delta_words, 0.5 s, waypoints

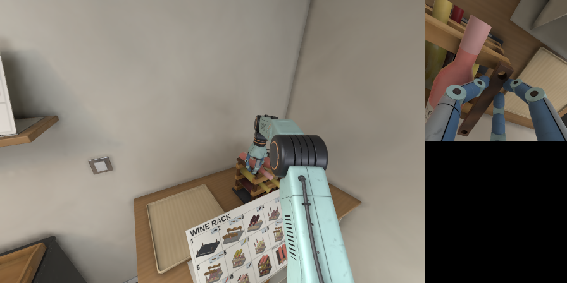R 214 483 652, -7 100 -1, -89 -7 -44, 21, tips 0 -19 151, 13 13 150, -13 13 151. Base. Camera 743, 0 44 90, 100 0 0

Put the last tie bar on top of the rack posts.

R down 13 tipaway 0 close 15t500521491i494486495m507486495 B500500500
